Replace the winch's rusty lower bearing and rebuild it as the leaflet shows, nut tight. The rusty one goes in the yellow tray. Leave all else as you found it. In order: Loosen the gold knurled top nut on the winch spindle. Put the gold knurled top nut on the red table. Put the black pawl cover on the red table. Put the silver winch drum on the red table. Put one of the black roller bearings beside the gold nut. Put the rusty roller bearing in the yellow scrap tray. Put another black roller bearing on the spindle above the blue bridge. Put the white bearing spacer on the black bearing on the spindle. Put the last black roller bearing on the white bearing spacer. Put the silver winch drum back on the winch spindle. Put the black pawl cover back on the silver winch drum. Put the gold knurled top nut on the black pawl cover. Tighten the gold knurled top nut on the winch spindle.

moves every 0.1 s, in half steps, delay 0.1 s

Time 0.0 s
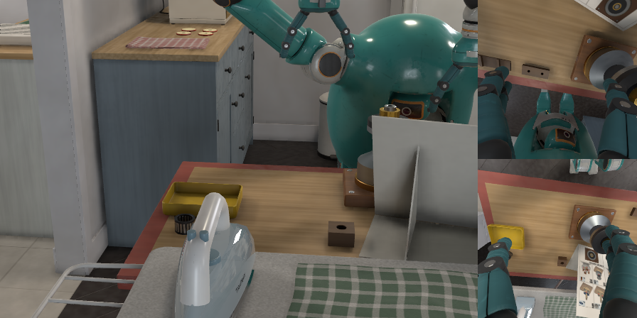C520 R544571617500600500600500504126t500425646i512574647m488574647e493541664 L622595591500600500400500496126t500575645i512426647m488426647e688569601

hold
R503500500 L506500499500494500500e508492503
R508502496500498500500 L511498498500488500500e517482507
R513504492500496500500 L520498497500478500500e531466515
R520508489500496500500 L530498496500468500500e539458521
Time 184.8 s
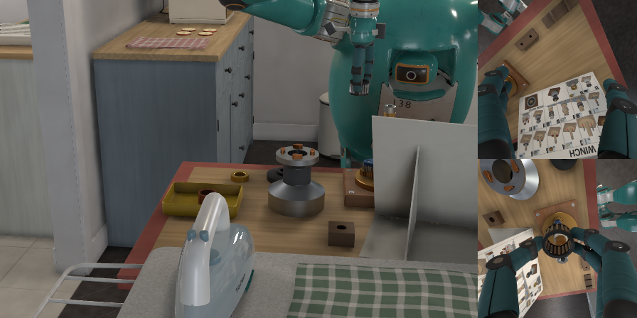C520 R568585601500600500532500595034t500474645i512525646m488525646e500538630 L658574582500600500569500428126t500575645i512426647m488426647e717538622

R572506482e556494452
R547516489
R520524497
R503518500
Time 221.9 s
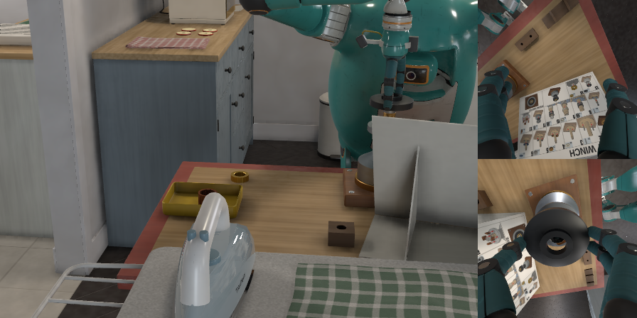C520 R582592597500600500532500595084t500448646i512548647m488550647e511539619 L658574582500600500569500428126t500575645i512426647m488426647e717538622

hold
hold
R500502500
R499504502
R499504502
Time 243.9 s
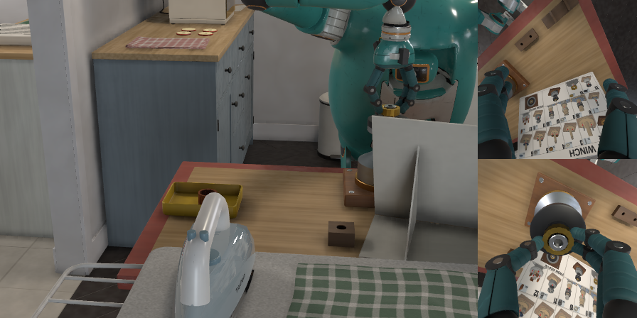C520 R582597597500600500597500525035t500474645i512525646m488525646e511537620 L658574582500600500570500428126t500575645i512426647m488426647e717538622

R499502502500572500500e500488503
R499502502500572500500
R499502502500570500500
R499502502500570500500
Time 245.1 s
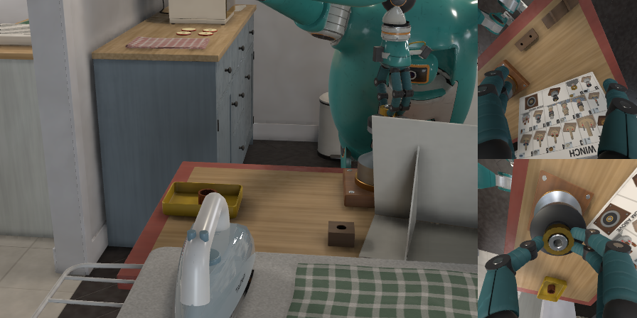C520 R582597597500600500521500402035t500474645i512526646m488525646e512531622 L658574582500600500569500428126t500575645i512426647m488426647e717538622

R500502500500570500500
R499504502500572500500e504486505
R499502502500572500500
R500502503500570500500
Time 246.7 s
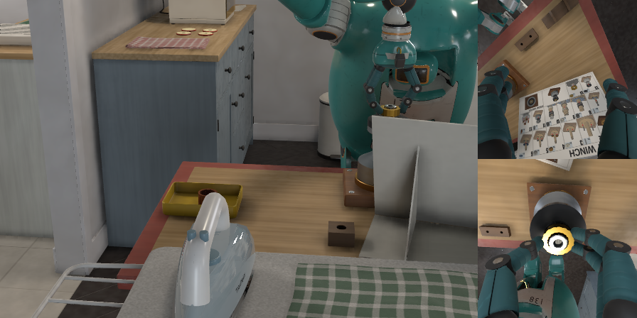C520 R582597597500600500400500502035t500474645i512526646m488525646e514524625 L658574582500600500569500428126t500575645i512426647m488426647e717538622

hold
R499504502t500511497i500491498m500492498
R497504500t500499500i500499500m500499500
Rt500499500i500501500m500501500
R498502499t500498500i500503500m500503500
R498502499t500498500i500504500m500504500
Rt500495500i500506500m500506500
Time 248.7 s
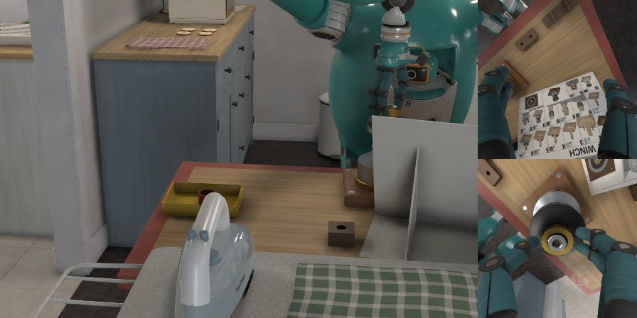C520 R582598597500600500440500420051t500465645i512533646m488533646e513528623 L658574582500600500570500428126t500575645i512426647m488426647e717538622

R500500500500392500500
R500500500500394500500
R500500500500392500500
R500500500500392500500e497508498
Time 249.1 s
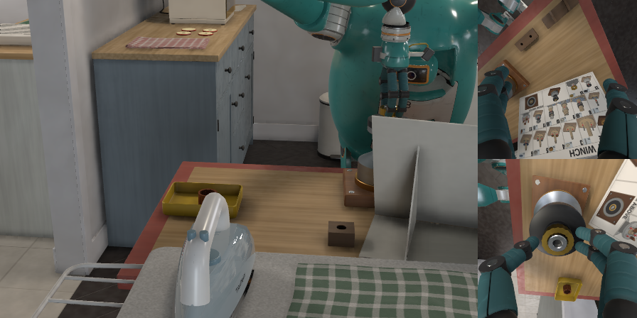C520 R582597597500600500517500401051t500465645i512533646m488533646e512531622 L658574582500600500569500428126t500575645i512426647m488426647e717538622

R500500500500394500500
R500500500500394500500
R500502500500392500500
R501500498500392500500e501508496
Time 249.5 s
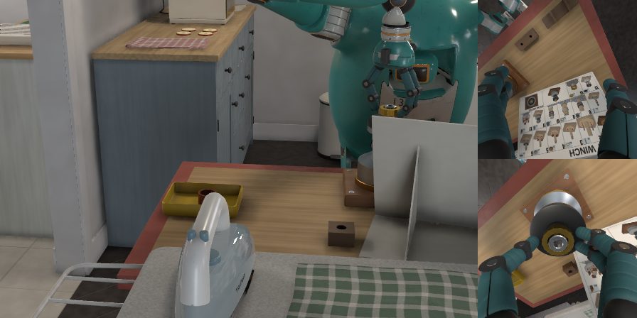C520 R582597597500600500583500444051t500465645i512533646m488533646e511534621 L658574582500600500570500428126t500575645i512426647m488426647e717538622

R501500498500392500500
R500498500500392500500
R500500500500394500500
R500502500500392500500e501510496
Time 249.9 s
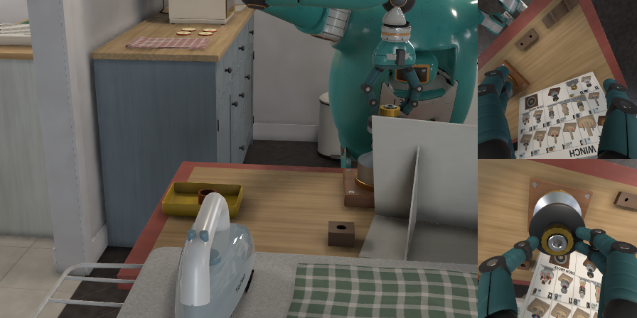C520 R582597597500600500598500522051t500465645i512533646m488533646e511537620 L658574582500600500569500428126t500575645i512426647m488426647e717538622

R500502500500392500500
R500500500500392500500
R500498500500392500500
R500500500500392500500e498506499
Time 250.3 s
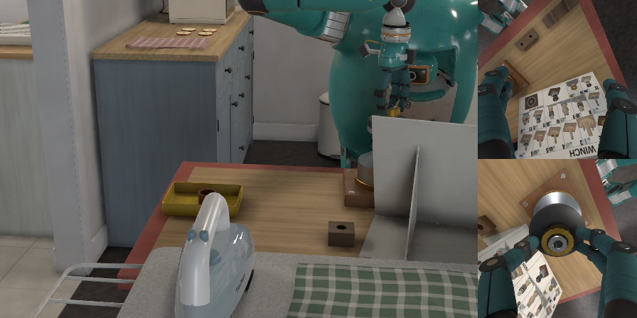C520 R582597597500600500551500586051t500465645i512533646m488533646e511540619 L658574582500600500569500428126t500575645i512426647m488426647e717538622

R500500500500392500500
R500500500500392500500
R499504502500392500500
R500500500498396499500e498508499
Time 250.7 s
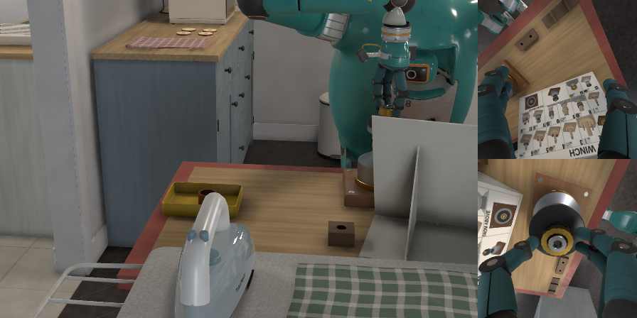C520 R582597597500600501472499596051t500465645i512533646m488533646e511543619 L658574582500600500570500428126t500575645i512426647m488426647e717538622

R500500500498416499500
R499500502500440500500
R500500500500466500500
hold
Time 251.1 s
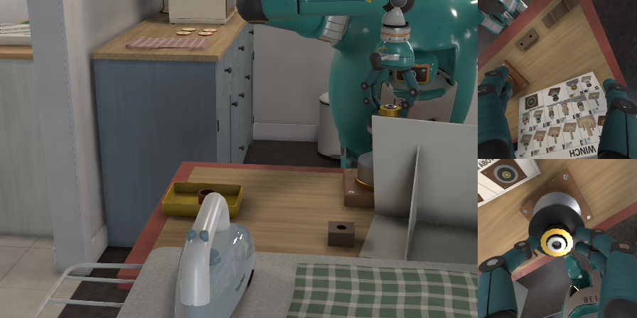C520 R582598597500600500420500560051t500465645i512533646m488533646e510545618 L658574582500600500569500428126t500575645i512426647m488426647e717538622

R500500500
hold
Rt500504500i500497500m500496500
Rt500505500i500496500
Rt500505500m500496500
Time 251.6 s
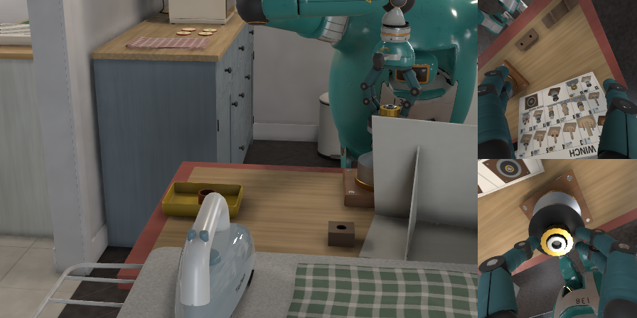C520 R582598597500600500417500556049t500466645i512533646m488533646e510545618 L658574582500600500569500428126t500575645i512426647m488426647e717538622

Rt500505500i500496500m500496500
Rt500499500i500496500m500496500
Rt500499500i500496501m500496501
Ri500496501m500496501
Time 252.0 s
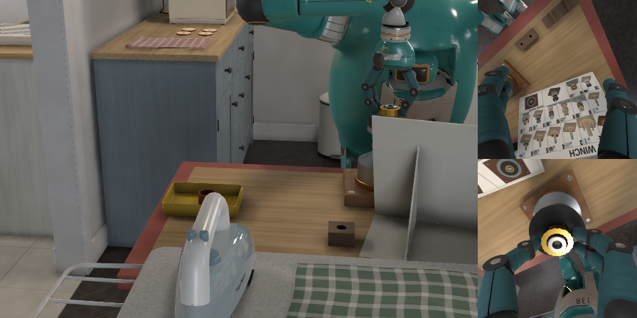C520 R582598597500600500417500556041t500470646i512528646m488528646e510545618 L658574582500600500569500428126t500575645i512426647m488426647e717538622

Ri500496500m500495500
Ri500494500m500499500
Rt500511498i500492498m500492498
Rt500522493i500485495m500484495
Rt500524492i500484494m500482494
Rt500520493i500485495m500484495
Rt500522493i500483494m500482494
hold
Rm500481494
Rt500523492i500482494
R500500500500504500500t500524492m500480494
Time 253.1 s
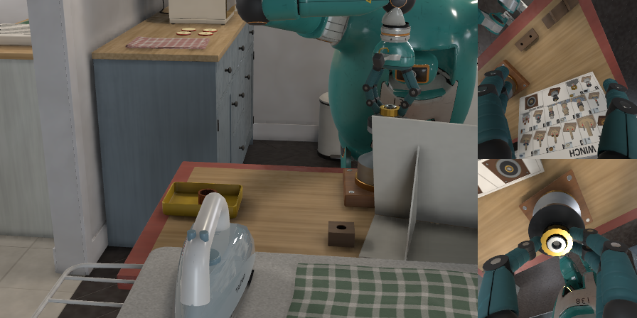C520 R582598597500600500417500556035t500471645i512523646m488524647e510545618 L658574582500600500569500428126t500575645i512426647m488426647e717538622

R500500500500522500500i500481493m500480493
R500500500500546500500t500525491
R500500500500574500500t500526491i500480493m500479493
R500500500500594500500e502484504
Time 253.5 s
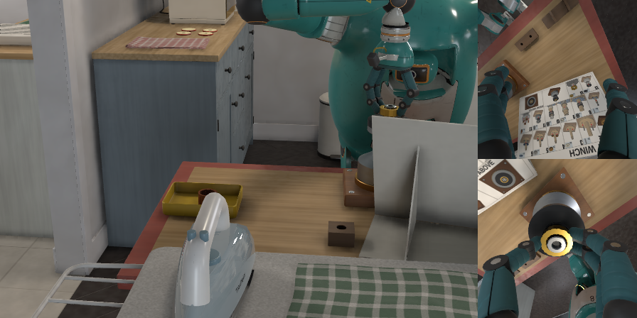C520 R582598597500600500434500575035t500471645i512523646m488524647e510545618 L658574582500600500569500428126t500575645i512426647m488426647e717538622

R501498498500604500500t500526490m500478492
R501498498500606500500
R500500500500606500500e503488502
R500500500500606500500t500529489i500478492m500476491
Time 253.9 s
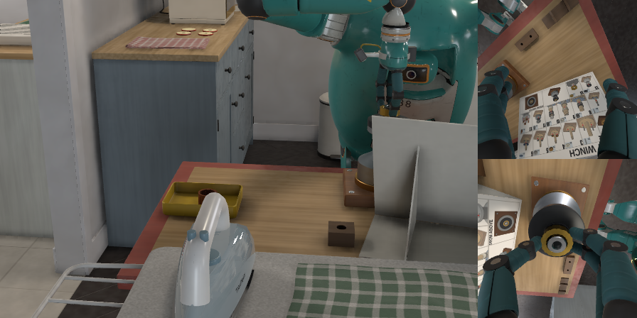C520 R582598597500600500505500600035t500472645i512523646m488524647e511542619 L658574582500600500569500428126t500575645i512426647m488426647e717538622

R501500498500606500500
R500500497500606500500e502486504
R500500497500606500500
R498498499500606500500
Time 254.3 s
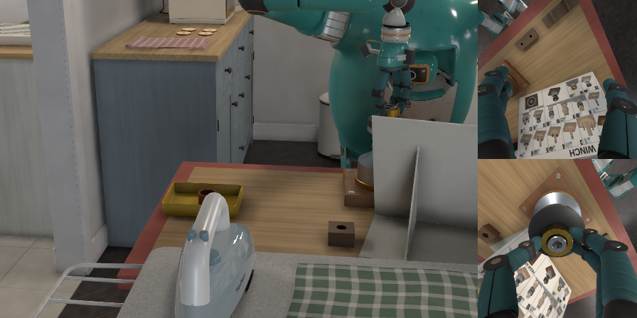C520 R582598597500600500575500566035t500472645i512523646m488524647e511539620 L658573582500600500570500428126t500575645i512426647m488426647e717538622

R498498499500608500500e501484506
R498500499500606500500
R498498499500606500500
R498498499500606500500e502484504
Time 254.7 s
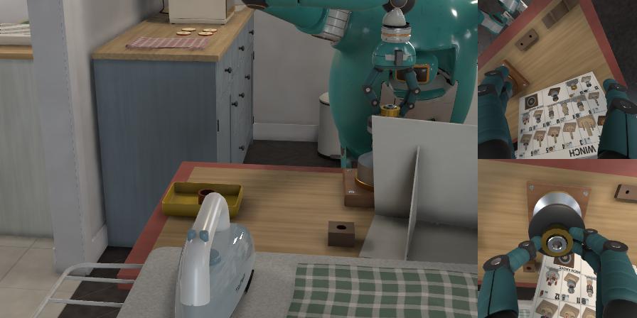C520 R582598597500600500600500492035t500472645i512523646m488524647e511537620 L658574582500600500570500428126t500575645i512426647m488426647e717538622

R498498499502606501500
R498498499500606500500
R497498500500606500500e503486507
R497498500500606500500
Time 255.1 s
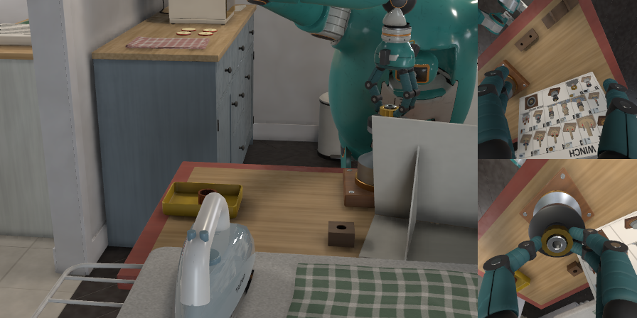C520 R582598597500600500564500423035t500472645i512523646m488524647e512534621 L658574582500600500569500428126t500575645i512426647m488426647e717538622

R499498502502606501500
R499498502500608500500e505482506
R499500502500606500500
R498500503500606500500
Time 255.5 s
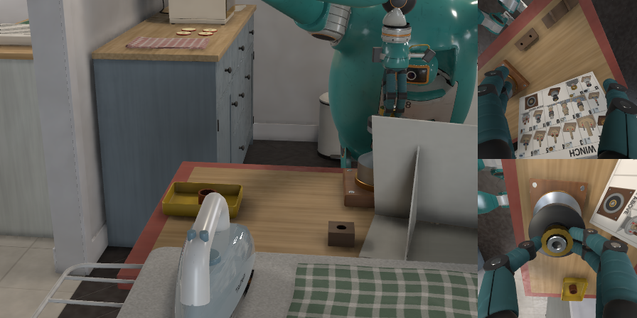C520 R582598597500600500489500401035t500472645i512523646m488524647e512531622 L658574582500600500569500428126t500575645i512426647m488426647e717538622

R499500502502606501500e505486503
R499500502502606501500
R500500503500606500500
R500500503500602500500e504480508
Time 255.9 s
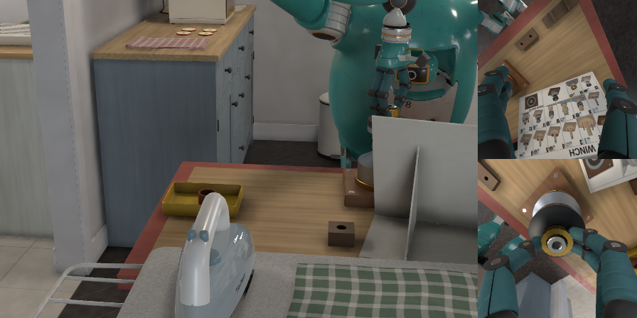C520 R582598597500600500421500439035t500472645i512523646m488524647e513528623 L658574582500600500569500428126t500575645i512426647m488426647e717538622

R500500503500584500500
R500500503500560500500
R500500503500532500500
hold
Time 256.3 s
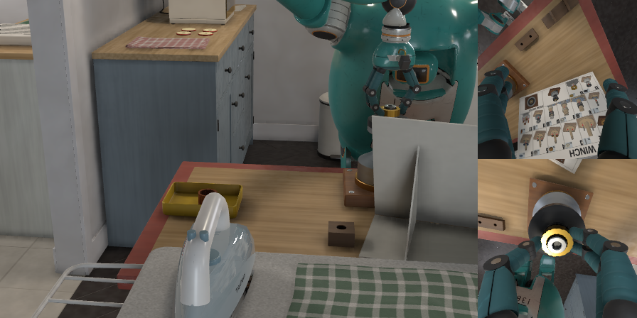C520 R582598597500600500401500490035t500472645i512523646m488524647e514525624 L658574582500600500569500428126t500575645i512426647m488426647e717538622

hold
R500500503501500498500
hold
hold
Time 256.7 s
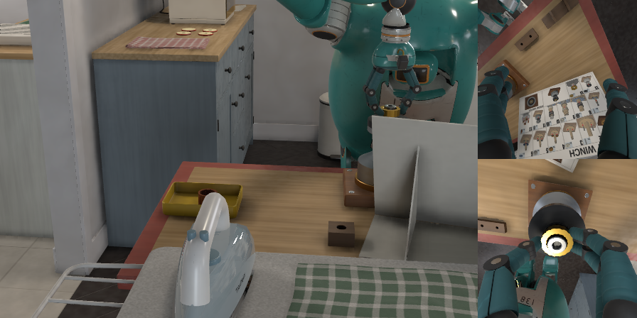C520 R582598597500600500400500492035t500472645i512523646m488524647e514525624 L658574582500600500569500428126t500575645i512426647m488426647e717538622

Rt500515496i500488497m500487497
R500498503t500501500i500499500m500499500
Rt500499500i500501500m500501500
Rt500498500i500502500m500502500
Rt500497500i500503500m500503500
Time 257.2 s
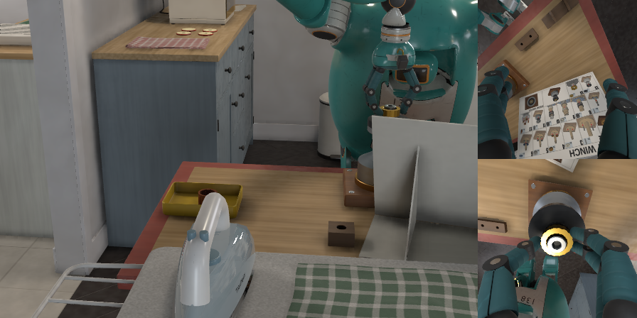C520 R582598597500600500400500492039t500469645i512526647m488526647e514525624 L658574582500600500569500428126t500575645i512426647m488426647e717538622

Rt500494500i500508500m500508500
Ri500509499
Rt500498500i500506499m500505499
Ri500502500
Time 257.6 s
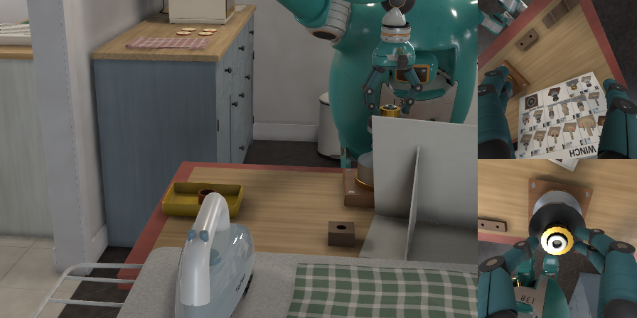C520 R582598597500600500400500492052t500464645i512533647m488533647e514525625 L658574582500600500569500428126t500575645i512426647m488426647e717538622

Rt500501500
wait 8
R500500500500478500500
R500500500500452500500
R500500500500426500500
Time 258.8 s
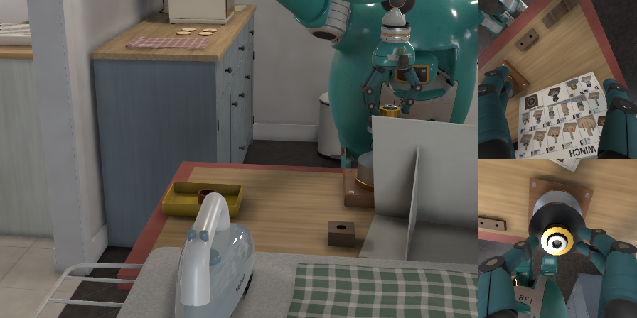C520 R582598597500600500401500485052t500465645i512534647m488534646e514525624 L658574582500600500569500428126t500575645i512426647m488426647e717538622

R501500498500406500500e496512495
R501500498500396500500
R500500500500394500500
R498500499500394500500e497508498
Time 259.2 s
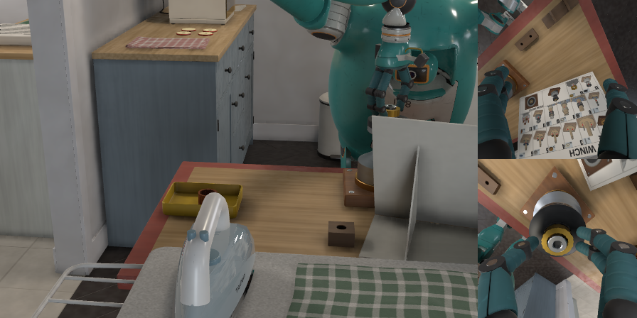C520 R582598597500600500431500428052t500465645i512534647m488534646e513528623 L658574582500600500569500428126t500575645i512426647m488426647e717538622

R498500499500394500500
R500500500500394500500
R502502501500394500500
R500500500500394500500
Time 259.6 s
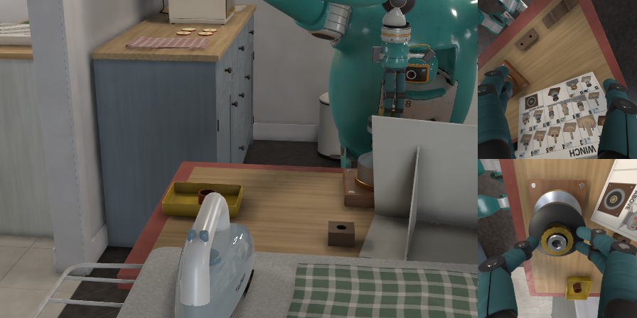C520 R582598597500600500504500400052t500465645i512534647m488534646e512531622 L658574582500600500569500428126t500575645i512426647m488426647e717538622

R500500500500394500500e498512496
R500502500500394500500
R500502500500394500500e497510498
R500500500500396500500
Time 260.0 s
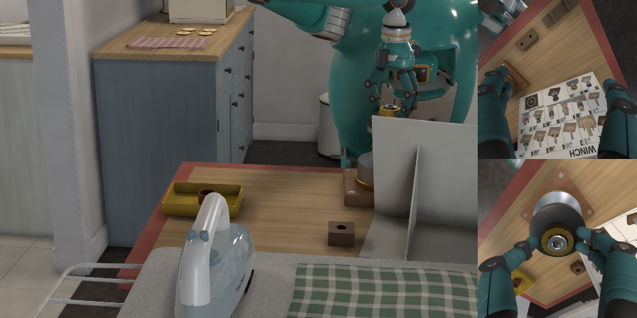C520 R582598597500600500575500433052t500465645i512534647m488534646e512534621 L658574582500600500569500428126t500575645i512426647m488426647e717538622

R500498500500396500500
R502500501500394500500e498512496
R500500500500394500500
R500500500500394500500
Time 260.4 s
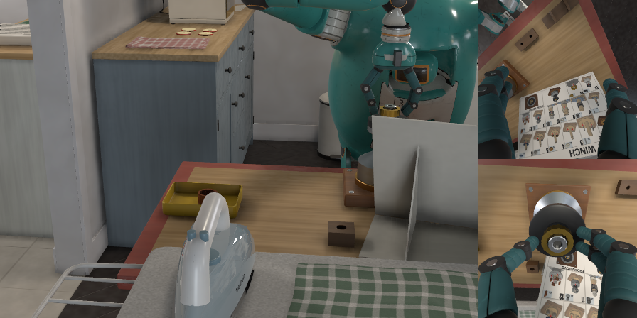C520 R582598597500600500600500507052t500465645i512534647m488534646e511537620 L658574582500600500569500428126t500575645i512426647m488426647e717538622

R500500500500394500500e500508497
R498500499500394500500
R498498499500394500500
R500500500500394500500e500510497
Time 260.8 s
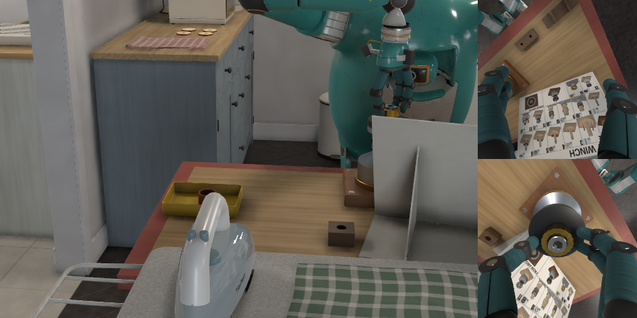C520 R582598597500600500565500576052t500465645i512534647m488534646e511539620 L658574582500600500569500428126t500575645i512426647m488426647e717538622

R500500500500394500500
R500500500500394500500
R500502500500396500500
R500500500500394500500e500508497
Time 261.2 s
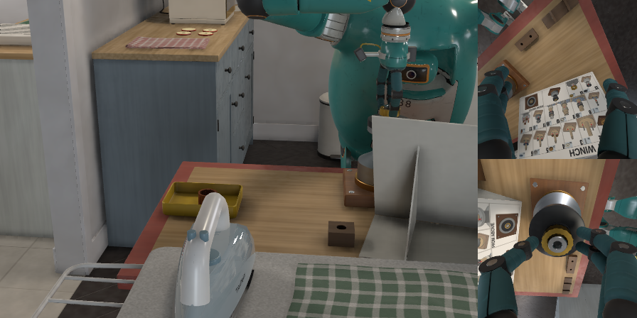C520 R582598597500600500490500600052t500465645i512534647m488534646e510542619 L658574582500600500570500428126t500575645i512426647m488426647e717538622

R500500500500398500500
R502500501500416500500
R502500501498440499500
R500500500500468500500
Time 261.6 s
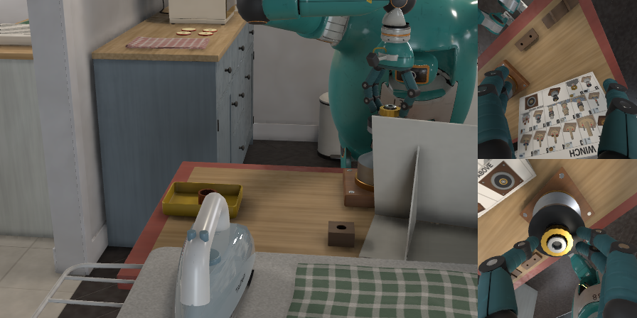C520 R582598597500600500426500568052t500465645i512534647m488534646e511545618 L658574582500600500569500428126t500575645i512426647m488426647e717538622

hold
R500500500
hold
Rt500504500i500495500m500496500
Rt500505500m500495500
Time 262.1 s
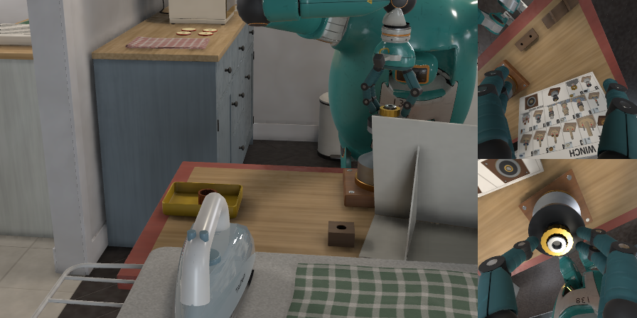C520 R582598597500600500418500557052t500465645i512534647m488534646e511546618 L658574582500600500569500428126t500575645i512426647m488426647e717538622

Rt500505500i500495500
Rt500505500i500494500m500495500
Rt500505500i500494500m500495500
Rt500499500i500494500
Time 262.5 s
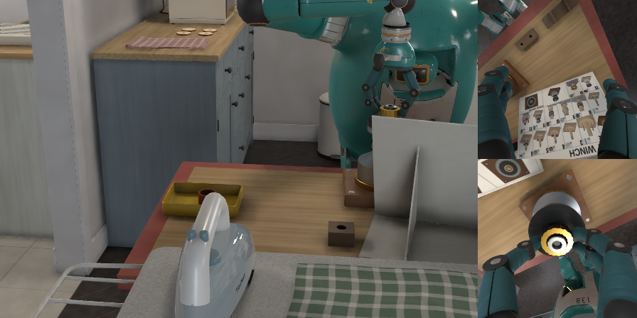C520 R582598597500600500418500557040t500470646i512527647m488528646e511545618 L658574582500600500569500428126t500575645i512426647m488426647e717538622

Rt500499500i500498500m500496501
Rt500507498i500496498m500497499
Rt500519494i500488496m500490497
Rt500529489i500480493m500482493
Rt500530488i500478493m500479493
Ri500478492
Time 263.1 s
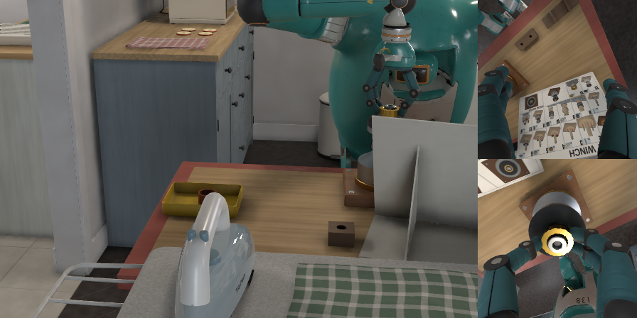C520 R582598597500600500418500557035t500473645i512524646m488525646e511546618 L658574582500600500569500428126t500575645i512426647m488426647e717538622

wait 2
R499500502498522499500
R499500502498548499500e502488504
R499500502500574500500
R499500502500596500500
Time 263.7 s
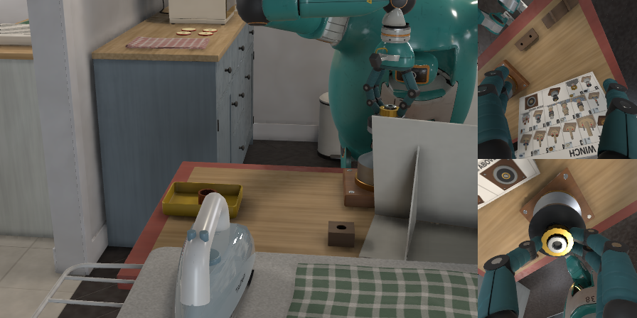C520 R582598597500600500428500570035t500473645i512524646m488524646e510545618 L658574582500600500569500428126t500575645i512426647m488426647e717538622

R499500502500604500500e502486504
R500500500500606500500
R500500500500608500500
R499500502500608500500e499486504
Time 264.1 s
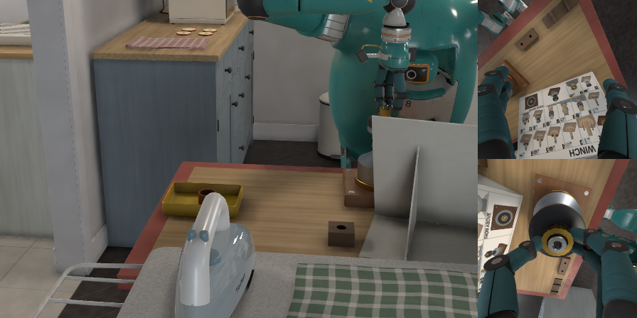C520 R582598597500600500495500600035t500473645i512524646m488524646e511542619 L658573582500600500569500428126t500575645i512426647m488426647e717538622

R499500502500606500500
R500500500500606500500
R499500502500606500500e498486506
R499500502500606500500
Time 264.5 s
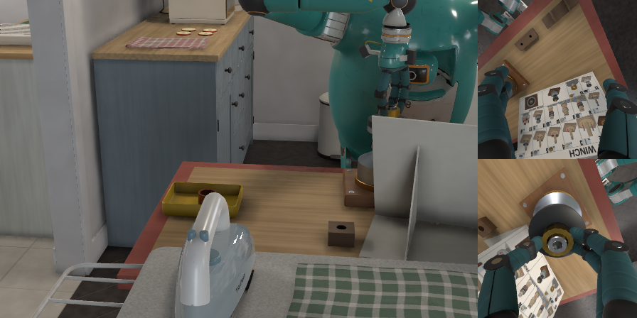C520 R582598597500600500568500573034t500473645i512524646m488524646e511540619 L658574582500600500569500428126t500575645i512426647m488426647e717538622

R499500502500606500500
R499500502500606500500e502486504
R499500502500606500500
R499500502500606500500
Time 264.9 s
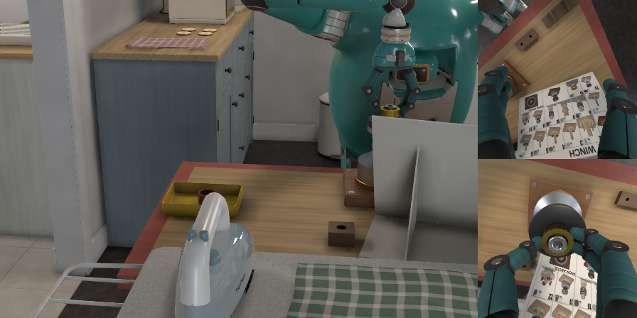C520 R582598597500600500600500502034t500473645i512524646m488525646e511537620 L658574582500600500569500428126t500575645i512426647m488426647e717538622

R500500500500606500500e500488503
R500500500500606500500
R500502500500606500500e505486503
R500502500500606500500
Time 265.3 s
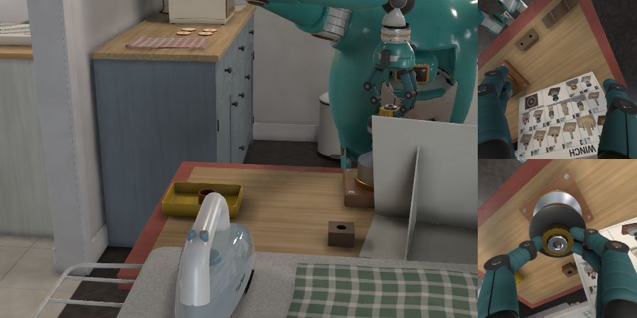C520 R582598597500600500571500429034t500473645i512524646m488525646e511534621 L658573582500600500569500428126t500575645i512426647m488426647e717538622

R500500500500606500500e504484505 Le498498499
R498500499500606500500
R498500499500606500500
R498502499500606500500e507484505
